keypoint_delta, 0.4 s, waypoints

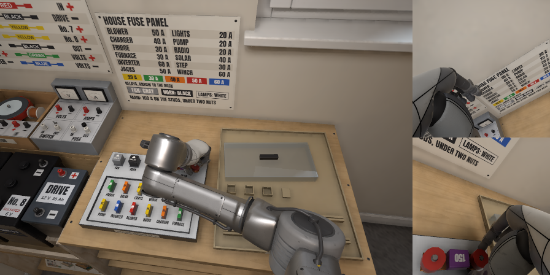R -56 654 439, -1 100 0, 62 0 78, 18, tips 15 27 134, 17 75 135, 7 47 74, -11 44 66. L -247 92 437, 0 100 0, -2 0 -100, 104, tips 9 10 133, 25 -112 135, 7 -113 135, -11 -113 131. Base. Camera 711, -2 76 65, 100 3 0

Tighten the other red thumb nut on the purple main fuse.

R500498502525500483475500509t500499500i500500500m500500506r500500505 B500500500
